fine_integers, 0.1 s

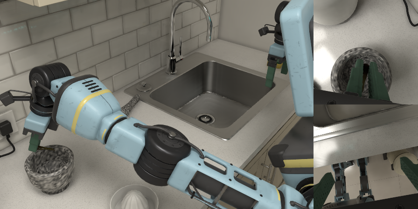R 370 -210 182, 0 0 -100, 0 -100 0, 110. L 711 490 147, 28 25 -93, 64 -76 -1, 10. Camera 41 762 686, 56 -63 -54, -75 -66 -1
37027,-20957,18194,-31394,7,-31,11000,71102,49036,14654,-27772,-10137,-5384,1019

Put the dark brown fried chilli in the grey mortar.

37030,-20955,18192,-31394,7,-30,11000,70676,48546,13342,-27762,-10166,-5361,744
